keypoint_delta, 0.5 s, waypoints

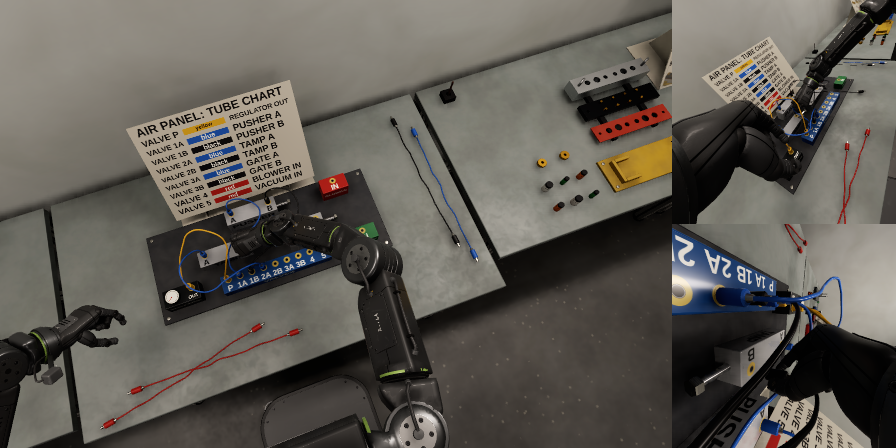R -274 1131 372, -50 71 50, -71 0 -71, 5, tips 14 26 105, 13 49 106, 6 38 54, -9 36 48, -18 35 44. L -446 886 99, 41 91 -11, -26 0 -96, 14, tips 12 -21 105, 13 -58 105, 6 -37 63, -9 -34 56, -18 -33 50. Base. Camera 1220, -1 94 35, 100 1 0

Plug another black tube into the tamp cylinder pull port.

R501504498497500498504500504t500507498i501493498m500500500r500500500l500500500 L500500500502500504499500495t500500500i499500500m500500500r500500499l500500500 B500500500
